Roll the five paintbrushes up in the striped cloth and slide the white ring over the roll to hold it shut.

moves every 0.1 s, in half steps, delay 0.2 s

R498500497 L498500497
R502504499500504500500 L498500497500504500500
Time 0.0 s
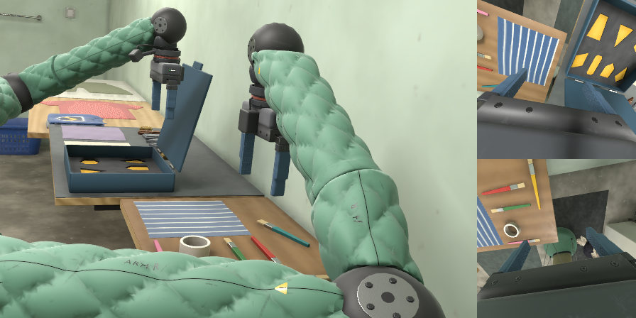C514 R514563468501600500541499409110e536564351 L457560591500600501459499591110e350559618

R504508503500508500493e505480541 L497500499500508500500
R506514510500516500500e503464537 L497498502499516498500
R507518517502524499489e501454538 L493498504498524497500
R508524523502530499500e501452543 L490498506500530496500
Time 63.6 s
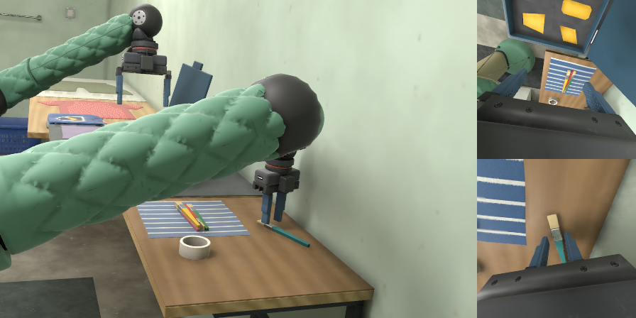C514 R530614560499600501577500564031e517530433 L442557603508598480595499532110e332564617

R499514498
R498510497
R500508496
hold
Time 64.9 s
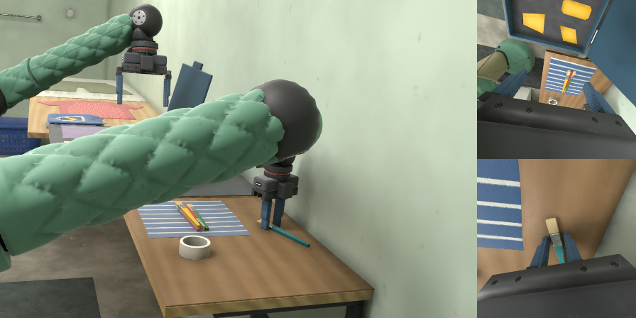C514 R530618560500600500577500564029e517532434 L442557604508598480595499532110e332564617

hold
R500502496502500499497
hold
R501500497500500500497
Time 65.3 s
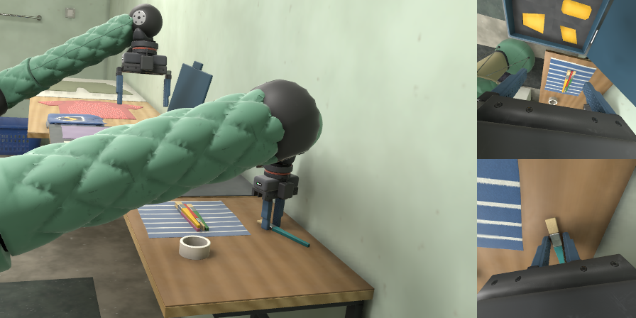C514 R530618561500600500577500564022e517532434 L442558604508598480595499532110e332564617

hold
R499502498500500500497
hold
R500500496
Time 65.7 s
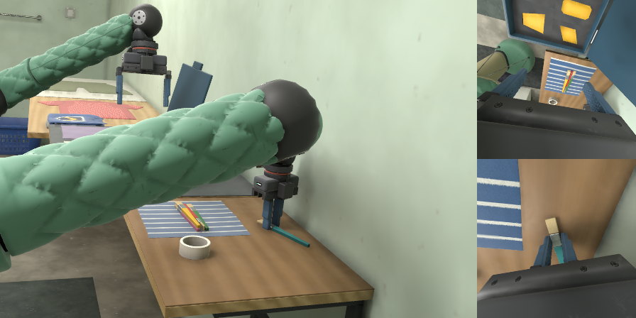C514 R531618561500600501577500564017e517532434 L442558604508598480595499532110e332564617

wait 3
R500494496
R498484497
R498472497
R495464498500502500500
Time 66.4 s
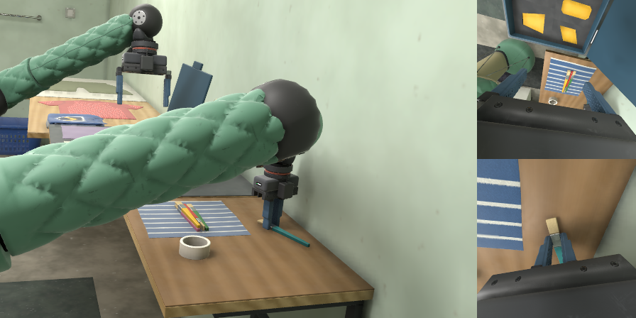C514 R530618560500600501577500564018e517531434 L442558604508598480595499532110e332564617

R483466503500506500500
R465474508500508500500
R448486513500510500500
R435494518500514500500
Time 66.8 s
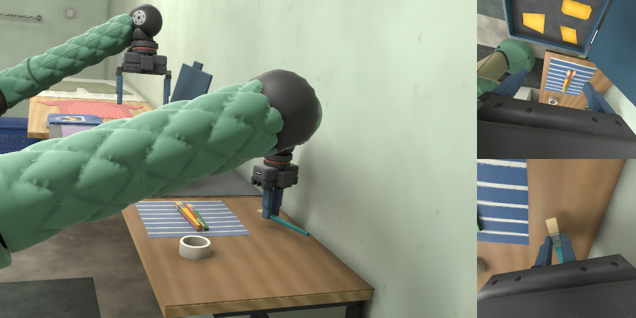C514 R529610561500600501578500562018e516528433 L442557603508598480595499532110e332564617

R424498520500516500500
R420500517500516500500
R422500516500514500500
R423500518501516502500
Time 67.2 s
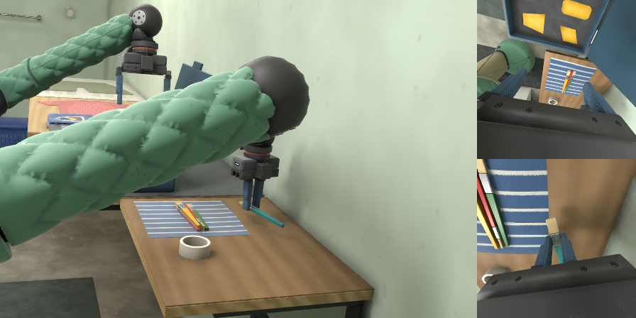C514 R515608565500600501584500555018e512523437 L442558604508598480595499532110e332564617

R423500522501516502500
R423502522500516500500
R429502521500514500500
R438504516500514500500
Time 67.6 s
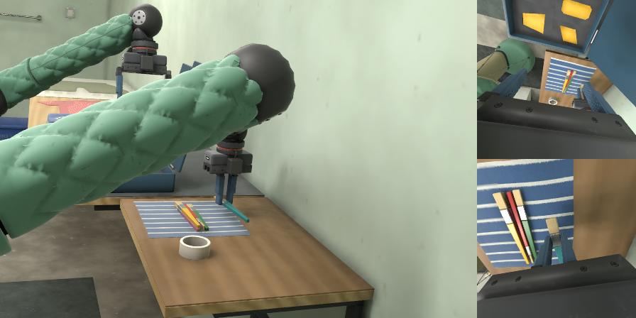C514 R498608570499600501589500545018e506520443 L442557603508598480595499532110e332564617

R450508512500512500500
R464514506500508500500
R480518502502506499500
R488520500503504501500
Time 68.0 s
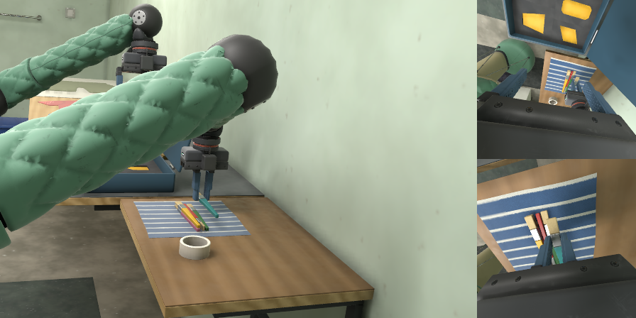C514 R486609575500600501593500536018e501518449 L442558604508598480595499532110e332564617

R494516497
R495512496500502500500
R498508497
hold
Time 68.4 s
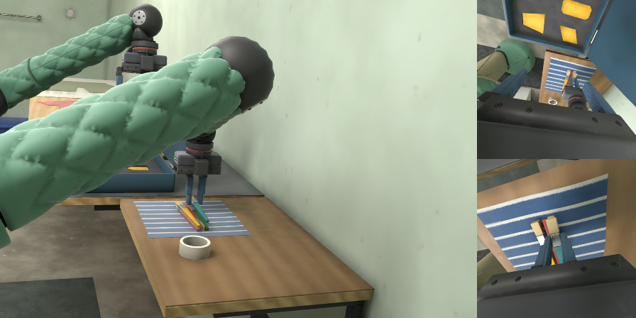C514 R481613576500600502595500532018e500519450 L442558603508598480595499532110e332564617

R501502497
hold
hold
R501502497
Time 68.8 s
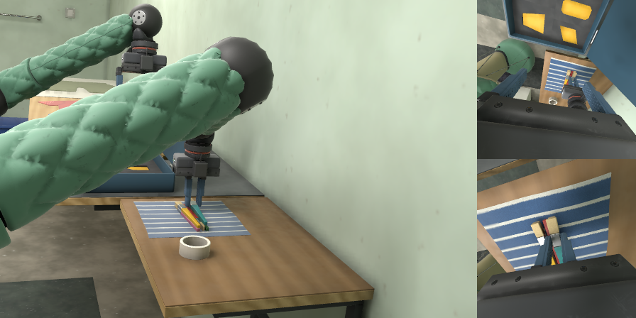C514 R481614576500600501595500532018e500519451 L442557604508598480595499532110e332564617

R503504498
R503504498
R503504496
hold
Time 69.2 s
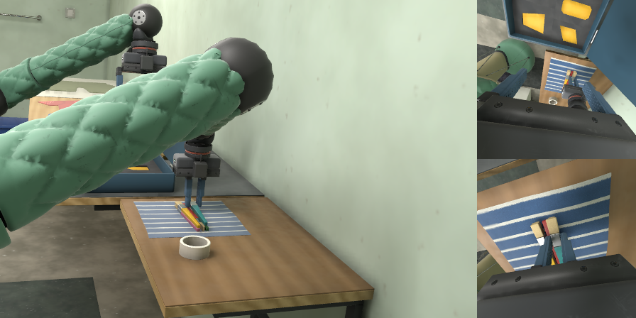C514 R481614576500600501595500532018e500519451 L442557603508598480595499532110e332564617

R501502497
hold
hold
hold
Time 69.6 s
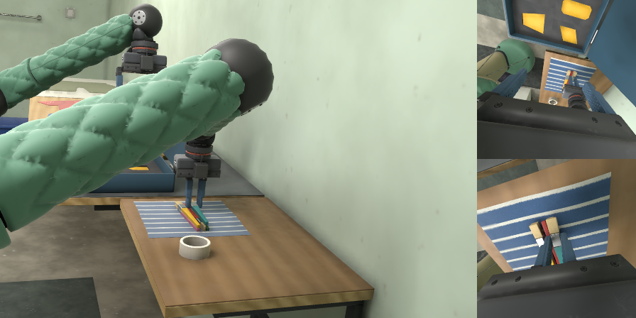C514 R482615576500600501595500532018e500519451 L442557604508598480595499532110e332564617

hold
hold
R501502497500500500505
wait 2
R500500496
R500498496
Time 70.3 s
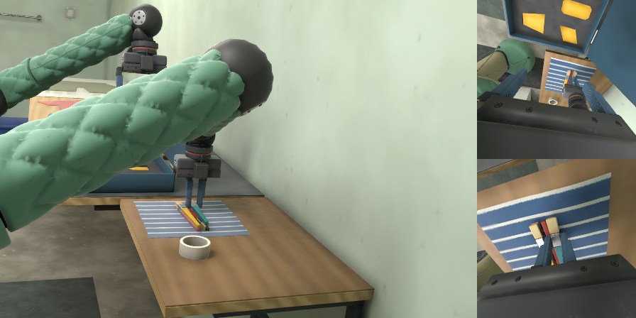C514 R482615576500600501595500532018e500520451 L442557603508598480595499532110e332564617

R501496497
R501492497
R501484497
R501480497
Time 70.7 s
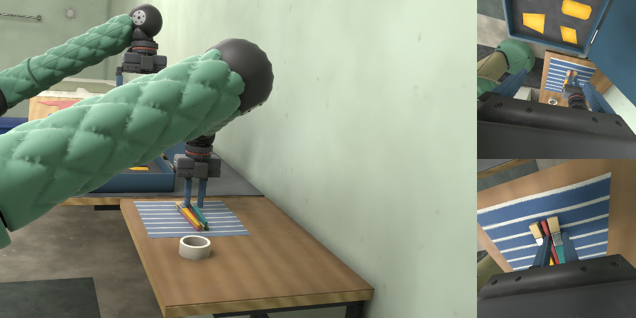C514 R482614576500600501595500532023e500519451 L442557603508598480595499532110e332564617

R500482496
R500488496
hold
hold
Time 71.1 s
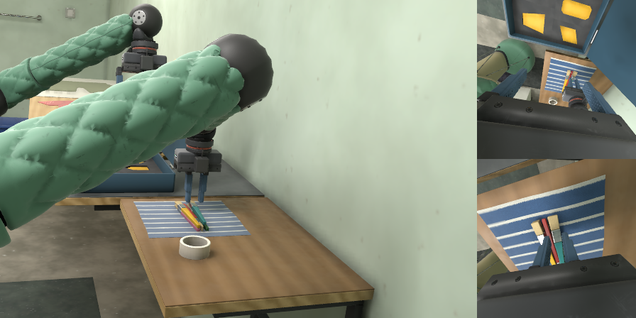C514 R482611576500600501595500532023e500517450 L442557604508598480595499532110e332564617

hold
R501500490500500500505
R500500484500498500515
R502500478
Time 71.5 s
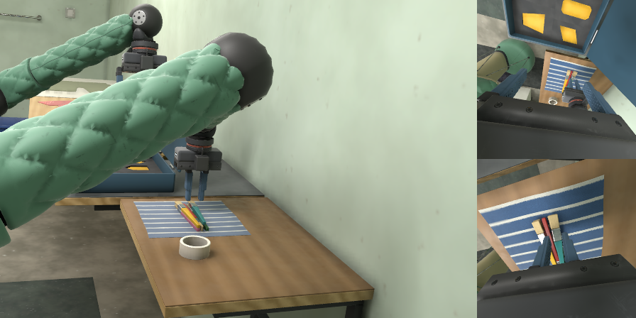C514 R482610576500600501595500532023e500517450 L442558604508598480595499532110e332564617

R502500471500498500517
R503500469500496500500
R503502469500496500507
R500504470
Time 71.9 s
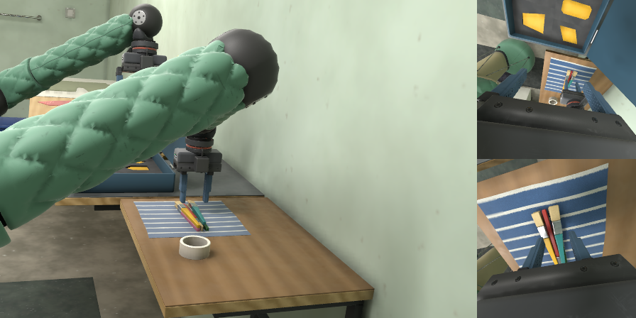C514 R482610571500600501594500533048e501516447 L442557603508598480595499532110e332564617

R501504474
R503506480500498500500
R502510483
R500510488
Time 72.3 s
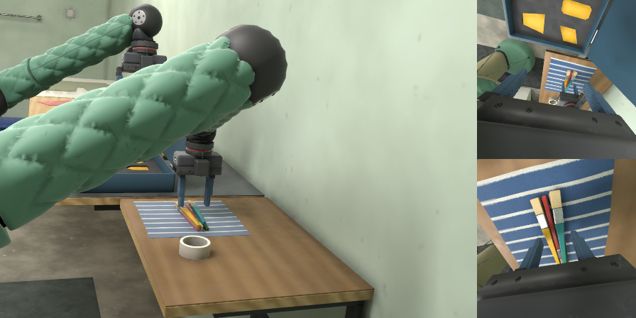C514 R482610566500600501594500535055e504514442 L442557603508598480595499532110e332564617

R502506492500500500504
R502504495
hold
R500500496500500500497
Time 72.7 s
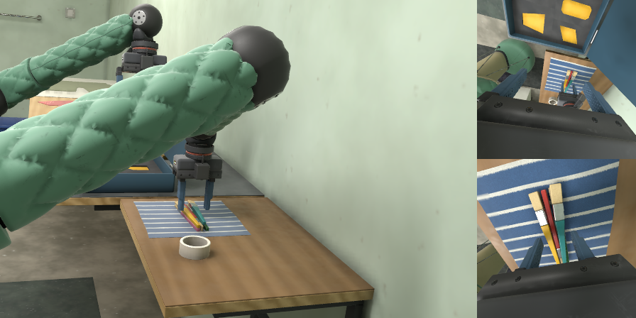C514 R482612564499600501593500536055e505514441 L442558604508598480595499532110e332564617

hold
hold
hold
R501502497
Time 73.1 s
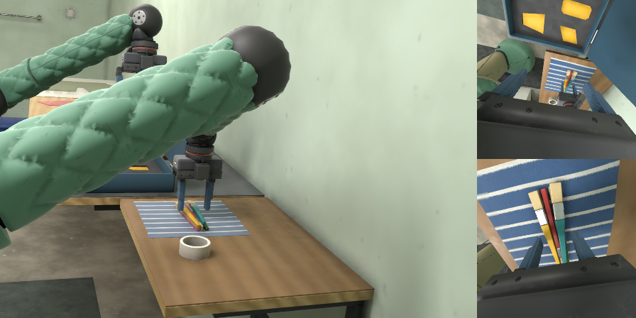C514 R482612564499600501593500536056e505514441 L442557604508598480595499532110e332564617

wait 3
R498502501e474520551
R497506504
R494512506
R492518507
R496516505
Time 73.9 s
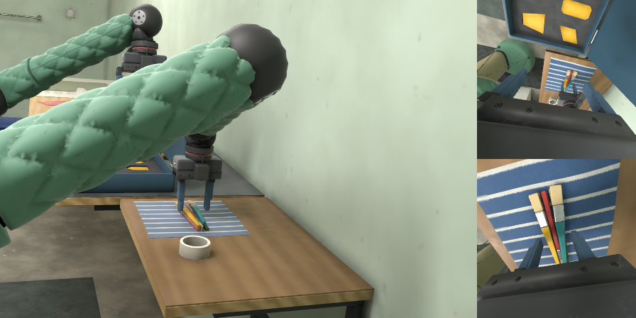C514 R482613565499600501593500536056e504514442 L442557603508598480595499532110e332564617

R498512501
R499508498
R501506497
hold
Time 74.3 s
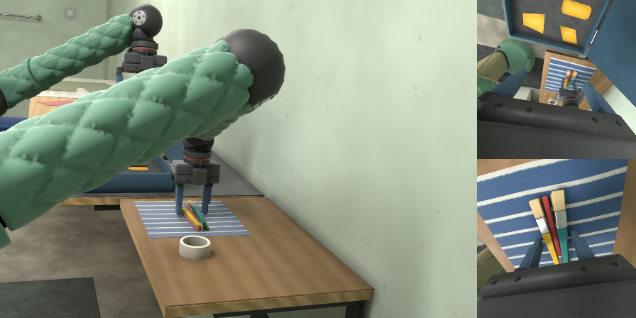C514 R481616566499600501593500536056e503516444 L442558604508598480595499532110e332564617

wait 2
R500502496500502500497
R500502496500502500496
R501500497500500500509
R501500497502500499497
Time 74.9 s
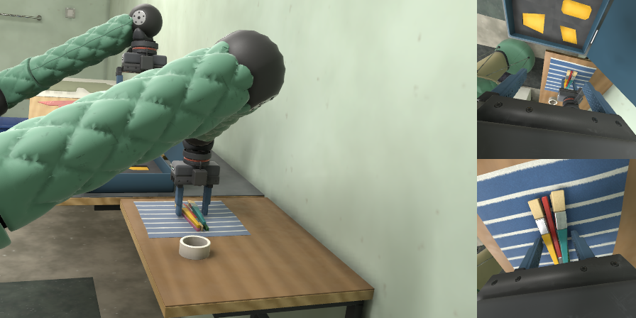C514 R481617566499600501594500535056e503516444 L442558604508598480595499532110e332564617

hold
hold
R501500497500500500497
hold
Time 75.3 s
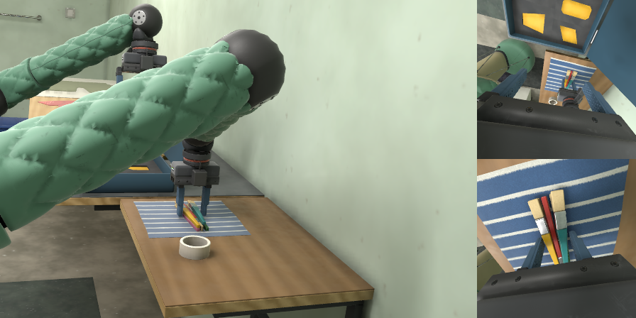C514 R481617566500600501594500535050e503516444 L442558604508598480595499532110e332564617

R499500498500500500497
hold
R500500496500500500497
hold
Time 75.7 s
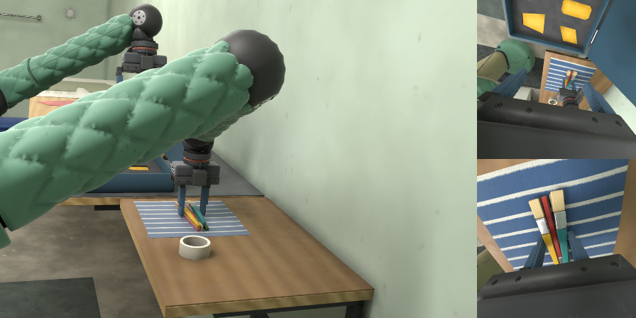C514 R481616566499600501594500535044e503516444 L442558604508598480595499532110e332564617

R501502497500500500497
R501502497
R501502497499500498497
hold
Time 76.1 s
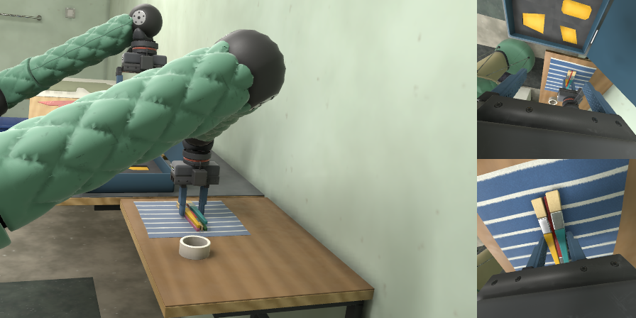C514 R481616566499600501594500535038e503516444 L442557603508598480595499532110e332564617

R500500496500500500500
R500500496500500500496
R501502497500500500509
hold
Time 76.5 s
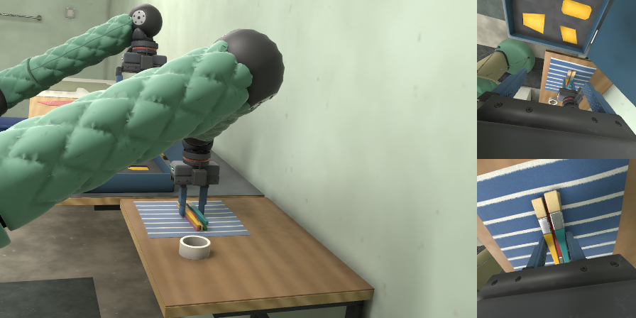C514 R481616566500600501594500535037e503516444 L442558604508598480595499532110e332564617

hold
hold
hold
hold
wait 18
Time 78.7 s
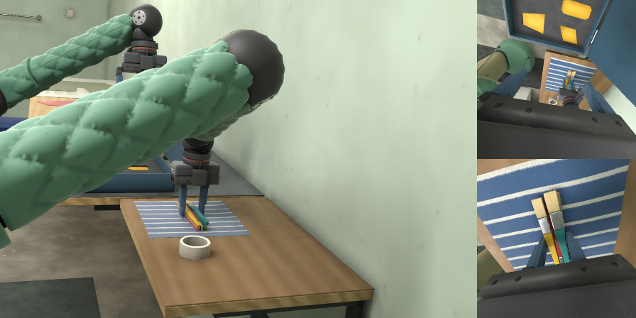C514 R481617566500600501594500535037e503516445 L442557604508598480595499532110e332564617

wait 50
R501500497500500500514
R501500497500500500513
hold
hold
hold
